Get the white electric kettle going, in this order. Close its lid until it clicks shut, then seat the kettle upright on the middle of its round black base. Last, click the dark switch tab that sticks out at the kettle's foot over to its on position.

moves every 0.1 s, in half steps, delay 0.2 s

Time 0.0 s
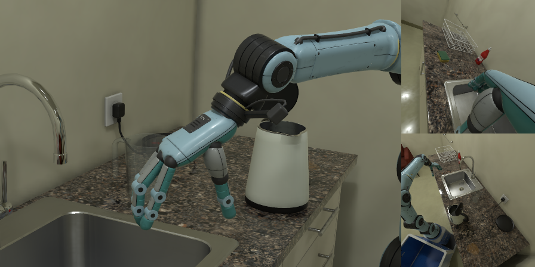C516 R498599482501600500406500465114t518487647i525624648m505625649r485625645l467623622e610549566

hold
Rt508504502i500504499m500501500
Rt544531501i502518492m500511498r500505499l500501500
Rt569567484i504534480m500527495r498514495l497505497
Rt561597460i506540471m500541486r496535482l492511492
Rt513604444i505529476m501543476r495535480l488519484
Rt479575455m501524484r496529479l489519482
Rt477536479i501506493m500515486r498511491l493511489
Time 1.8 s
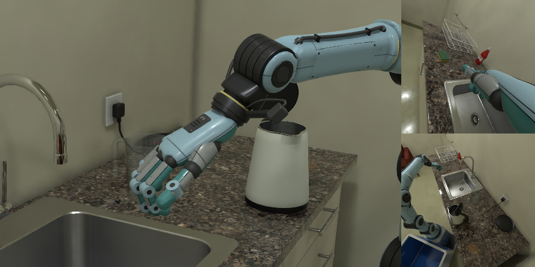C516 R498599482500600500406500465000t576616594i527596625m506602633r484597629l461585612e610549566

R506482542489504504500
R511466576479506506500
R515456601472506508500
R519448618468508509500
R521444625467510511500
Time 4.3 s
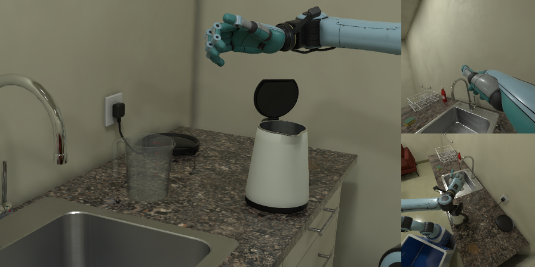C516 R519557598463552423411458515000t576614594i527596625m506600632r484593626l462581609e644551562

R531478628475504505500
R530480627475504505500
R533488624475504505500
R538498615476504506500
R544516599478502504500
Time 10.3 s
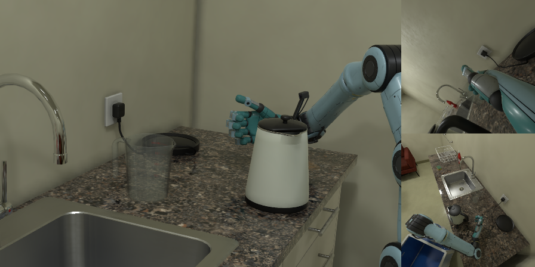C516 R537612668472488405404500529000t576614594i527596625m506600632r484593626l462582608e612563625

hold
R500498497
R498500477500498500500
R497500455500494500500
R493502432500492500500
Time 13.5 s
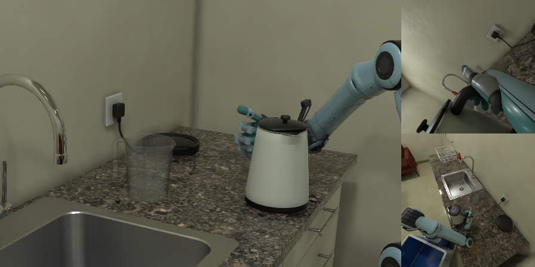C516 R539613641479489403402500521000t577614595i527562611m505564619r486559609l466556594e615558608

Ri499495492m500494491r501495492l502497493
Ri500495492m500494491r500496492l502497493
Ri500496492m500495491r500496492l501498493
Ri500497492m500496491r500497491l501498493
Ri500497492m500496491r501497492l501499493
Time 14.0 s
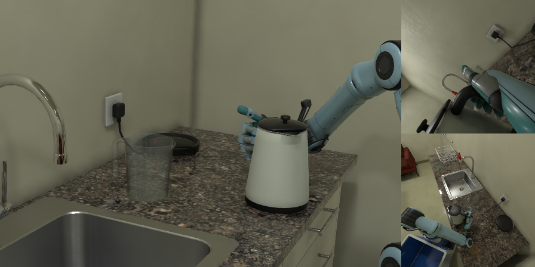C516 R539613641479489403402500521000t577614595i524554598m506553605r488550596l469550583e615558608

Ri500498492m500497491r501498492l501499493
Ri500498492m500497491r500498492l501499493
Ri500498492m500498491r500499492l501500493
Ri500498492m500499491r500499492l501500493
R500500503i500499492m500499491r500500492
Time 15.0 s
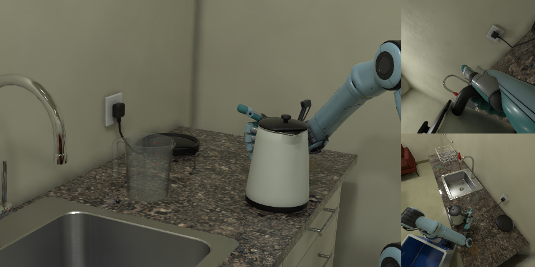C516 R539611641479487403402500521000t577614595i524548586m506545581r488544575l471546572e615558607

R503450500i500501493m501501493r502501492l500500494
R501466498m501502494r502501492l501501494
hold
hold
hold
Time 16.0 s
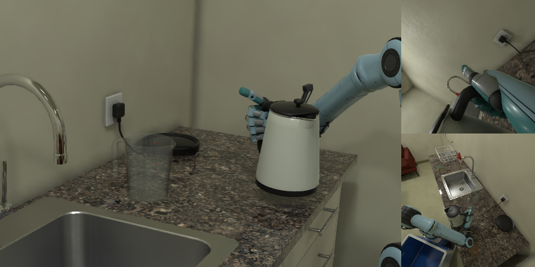C516 R539601642480488403402498521000t577614595i524546585m507542579r489541573l471543569e617556603

R465472586495524493500
R454468601494530495500
R449466610494534495500
R447468613495536496500
R448472614494538495500
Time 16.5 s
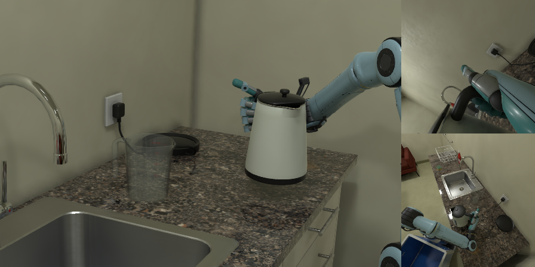C516 R532598656467487407406499533000t577614595i524546585m507542579r489541572l471543569e615557609

R451478614493540496500
R454480614493544496500
R453486615494546495500
R450488615495548496500
R445492614495548496500
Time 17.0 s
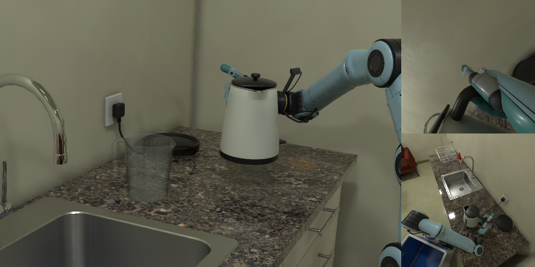C516 R520593683444485419418499557000t577614595i524546585m507542579r489541572l471543569e612559618

R445492611495550496500
R448494611494550495500
R451492611494552495500
R451494614493552496500
R450494613494550498500
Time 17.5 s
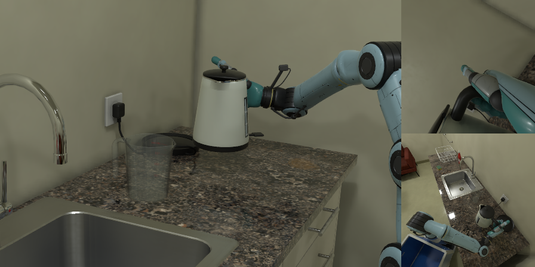C516 R508592709420485442442498581000t577614595i524546585m507542579r489541572l471543569e609561623

R447494616494550498500
R445496614494550498500
R447498603493546499500
R452506588491538498500
R457520571493528499500
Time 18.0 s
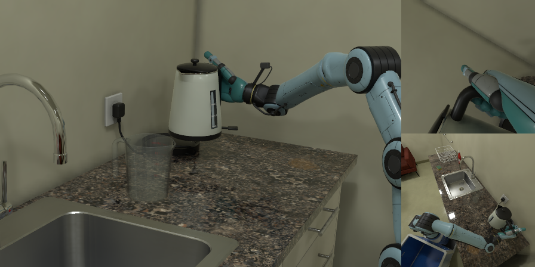C516 R497593737405486473474497596000t577614595i524546585m507542579r489541572l471543569e602566630

R463532558493518499500
R468538546492512501500
R474532536492508501500
R484514521
hold
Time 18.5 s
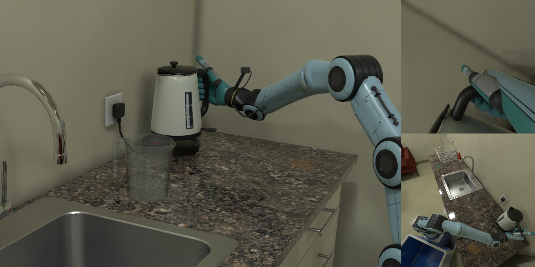C516 R488600754401486492492498600000t577614595i524546585m507542579r489541572l471543569e594573638

R500492500494502500500
hold
R501494498492500501500
R498492499490500502500
hold
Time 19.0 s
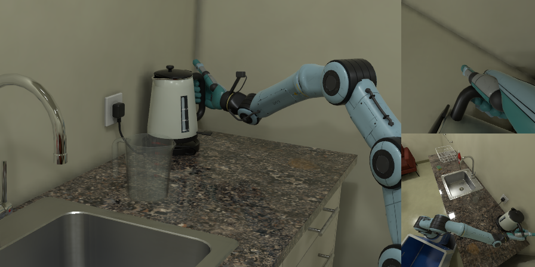C516 R486603757401486494494498600000t577614595i524546585m507542579r489541572l471543569e592575640

R500494497492500503500
R501494498
hold
R501496498492500501500
R501506496
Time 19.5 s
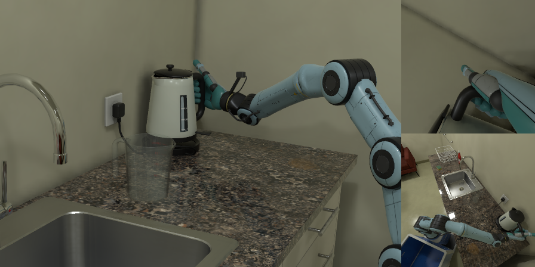C516 R486602757401484494494499600000t577614595i524546585m507542579r489541572l471543569e592575640

R501518493492500501500e496498505
R500524494e495500506
R498522496e493502508
R500518497e493504508
R500516497e495504506
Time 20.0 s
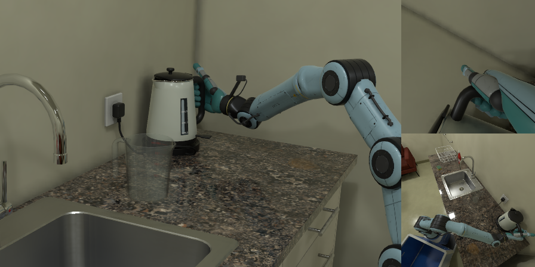C516 R486606756402484494494500600000t577614595i524546585m507542579r489541572l471543569e592575641

R500512500e496504505
Re496504505
R500510500
hold
Rm499505500r498504499l501501494
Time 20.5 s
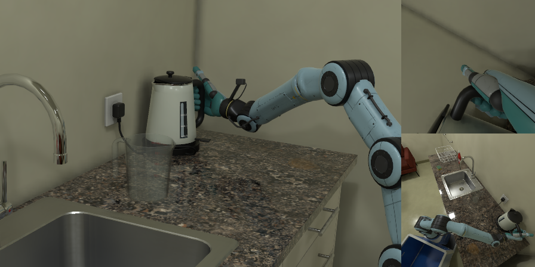C516 R486608756401484494494500600000t578614594i524546585m507542579r489541572l472543569e591576641

R500514500500500503500i502510501m499516509r497511509l496506499
Ri503521510m499528521r496525522l493516513
R500514500i503525515m500531526r497530528l493522518
Rt498500500i503529521m500527529r498527528l496528523
Ri502522523m500516525r498519524l499523522
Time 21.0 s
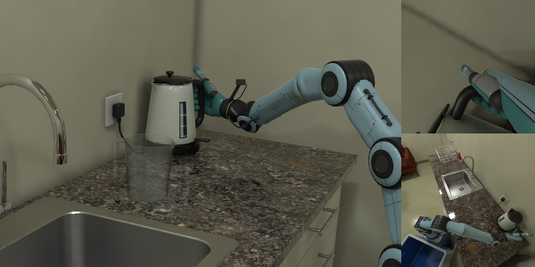C516 R486608756401484494494499600000t577614595i525555589m506557589r487551583l468547573e591576641

Ri500519522m500518523r500515519l498517519
R500508500i500513512m500516513r499517515l498508509
R516508509t499501500i500508505m500514506r500513509l499503504
R538508520t498501500i500506503m500509503l499502503
R563506534t500501500r500502501
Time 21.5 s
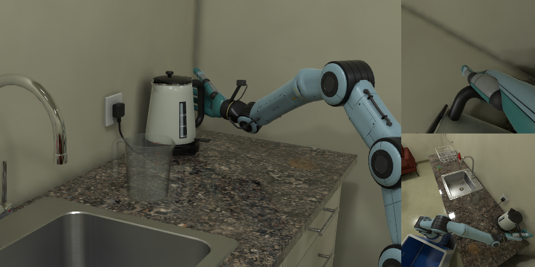C516 R487609756402483494494500600000t576614595i528591622m506594630r484589624l463580606e592576642

R581500541501500498500t501500500
R587504534505500497500
R586510517512498492500
R584520480522494484500
R579528446531490477500
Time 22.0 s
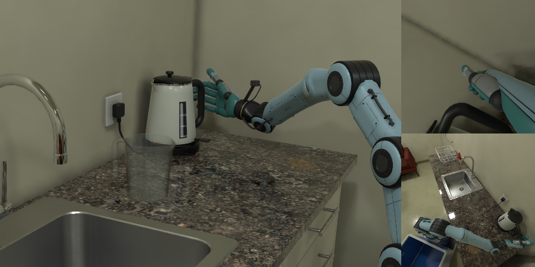C516 R500610762401484494494499600000t576614595i528595625m506600633r484593626l462582609e597576644

R570532423536488471500
R558532415542486467500
R544530419546484466500
R530530426548484463500
R518526434550484461500
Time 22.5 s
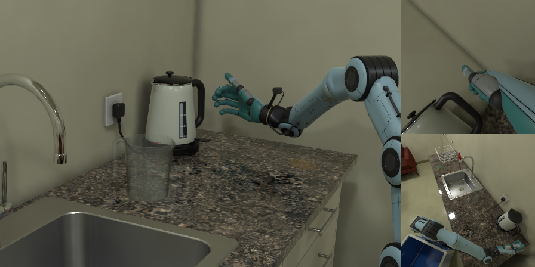C516 R516615751401503487486479597000t576614595i528595625m506600633r484593626l462582609e606572639

R511522438550484461500
R509520441550482461500
R509520441550484461500
R507520443548484460500
R506518444546486463500
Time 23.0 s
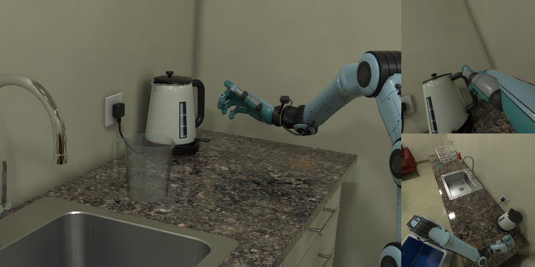C516 R521622736408537484466452581000t576614595i528595625m506600633r484593626l462582609e611567631

R504514453538488469500
R505510464527490478500
R503506479516494488500
Re500490497
hold
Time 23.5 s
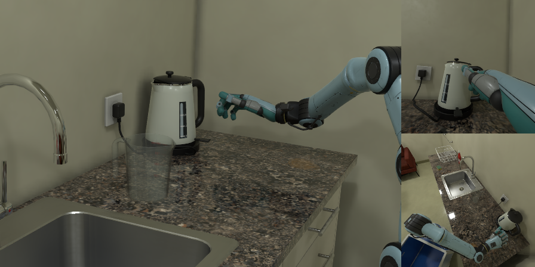C516 R522626725422563492446440559000t576614595i528595625m506600633r484593626l462582609e613563622

hold
hold
hold
R500500500t500501499i500508505m500504502r500501501
Rt497504497i501534511m500524509r499512507l500504503
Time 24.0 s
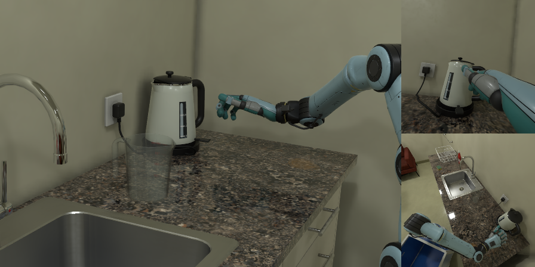C516 R522627724424565493443440556000t576614595i528595625m506600633r484593626l462582609e613562621

Rt495505497i503555504m499552507r498538511l498520509
Rt493506496i504561487m499569491r496561500l494543506
Rt494505497i503541481m499555481r496559488l493551496
Rt494504498i501519486m500530482r497537483l494539488
Ri500503497m500507494l497516491
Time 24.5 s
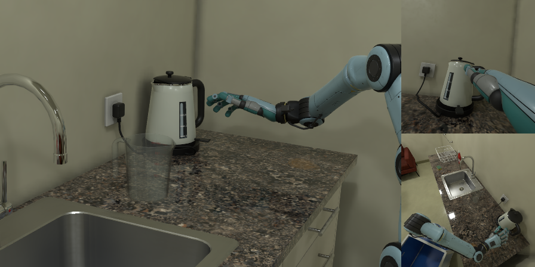C516 R522627724424565493444440556024t571620591i531659626m505664636r481644634l458614618e613562621

Rt499497503i496487512m500491508r500504496l499505495
Rt500484510i489454531m499446526r501476516l500494505
Rt493467515i489417533m500393505r505414517l506455517
Rt478453510i494408518m502388460r508385477l516413496
Rt464447497i499432501m503429445r508410445l519416461
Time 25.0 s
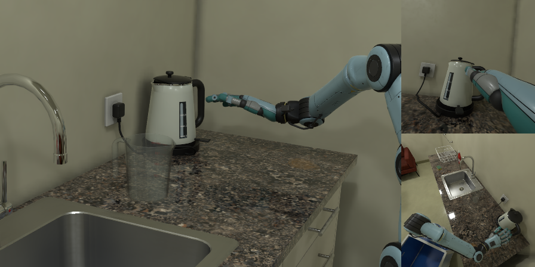C516 R522627724424565493444440556013t565614598i524642640m504647645r480654631l454637610e613562621

Ri501468495m502478462r504464444l507452450
Rt482480495i500491498m501496489l506489466
Rt492493497i500496499m500499493r500500491
R496500502m500500494r500500496l501500496
R479504503t498497498i500498499r500500498
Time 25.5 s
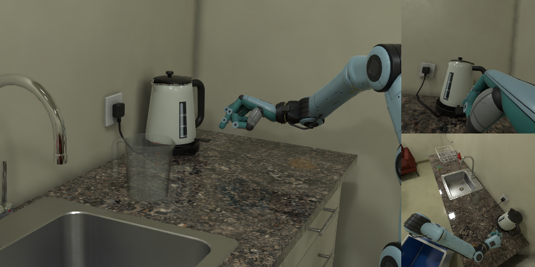C516 R522627724424565493444440556000t528556598i520560649m507552594r488548581l473546573e613562621

R459508507i500498499
R441514513
R436520516
R448530513
R469538508500502500500i500500501
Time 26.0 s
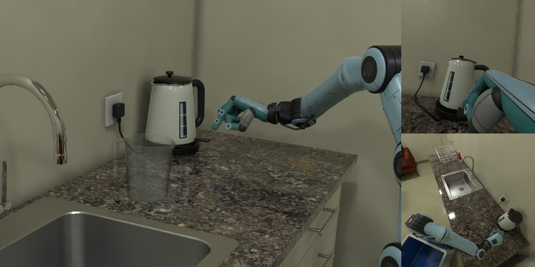C516 R515629725424565493443440556000t525553596i521557648m507552589r488548579l474546571e611563623

R489538504
R499532502
R502528501
R502524501
R502516501
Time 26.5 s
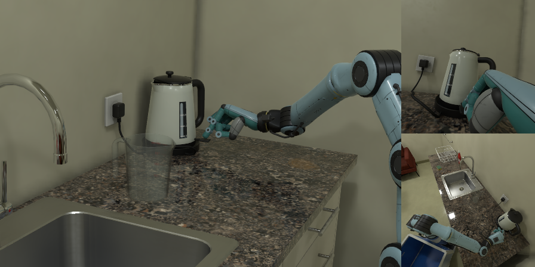C516 R510636727424565493444440557000t525553596i521556648m507552589r488548579l474546571e607567628

R500504500
R501478498
R503456497
R519438493
R540432487
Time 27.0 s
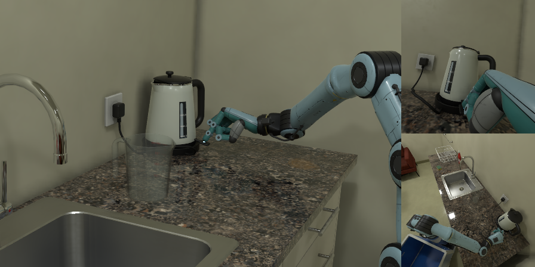C516 R510637727424565493444440557000t525553596i521556648m507552589r488548579l474546571e607568629

R575430475
R601432466
R616432461
R617436464
R601444469
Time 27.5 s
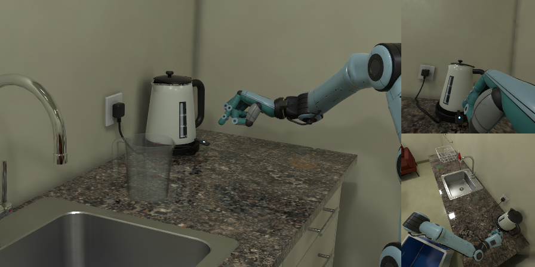C516 R524622722424565494444440557000t525553596i521556648m507552589r488548579l474546571e613561619

R579456476
R547474485
hold
hold
hold
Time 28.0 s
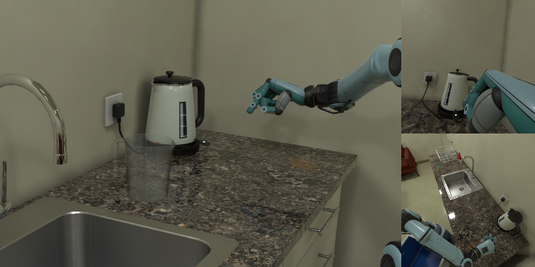C516 R542612717424565494444440557000t525553596i521556648m507552589r488548579l474546571e621556607

Ri500502501
Rt499500509i499511503m500500504r500500501
Rt497491534i498530506m499503524r500498515l501498507
Rt495464550i501551503m498529549r498513546l500501532
Rt494443541i503549499m498556552r497546563l496529555
R501500498t496444519i505537496m499566535r497576548l491570546
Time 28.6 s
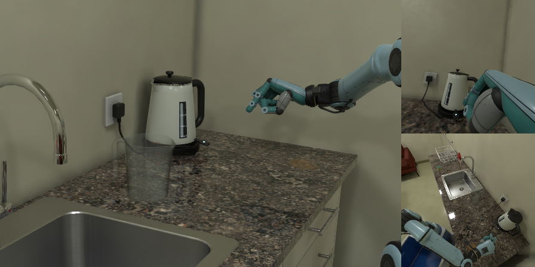C516 R542612717424565493444440557000t524552607i520568651m507551596r488547582l474545572e622556607

Rt498469503i503522496m500546512r499557521l493573520
Rt499487498i503513496m500522501r501529501l498545498
R500500500t500495498i501506498m500507499r500513498l501515494
Rt500496499m500503500l500507496
Rl500505498
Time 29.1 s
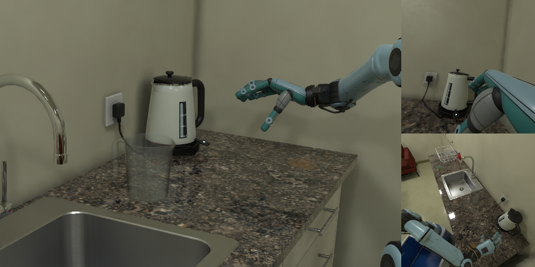C516 R542612717424565493444440557113t518491648i524622649m505622649r485616646l466616626e622556607

Rl500501500
Rl501500500
Rl500501500
hold
hold
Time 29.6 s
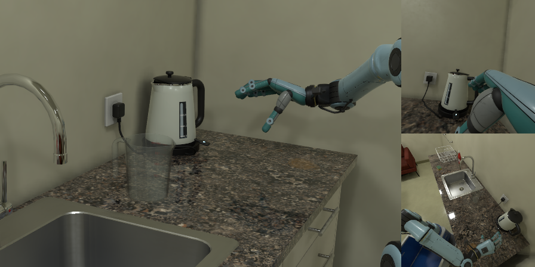C516 R542612717424565493444440557114t518487647i525624648m505625649r485625645l467622623e622556607

hold
hold
hold
hold
hold
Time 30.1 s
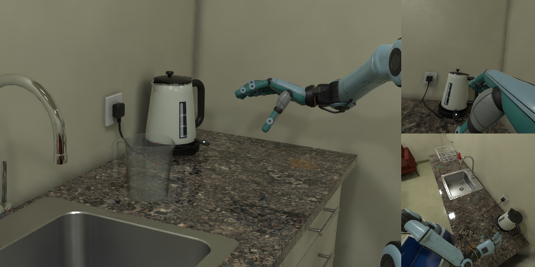C516 R542612717424565493444440557114t518487647i525624648m505625649r485625645l467623622e622556607

hold
hold
hold
hold
hold
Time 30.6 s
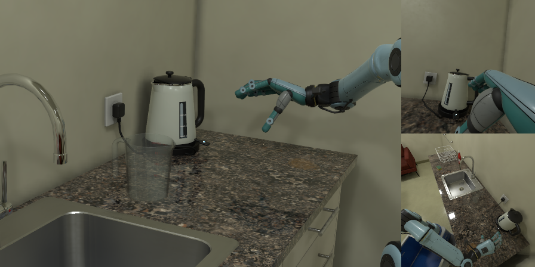C516 R542612717424565493444440557114t518487647i525624648m505625649r485625645l467623622e622556607

done
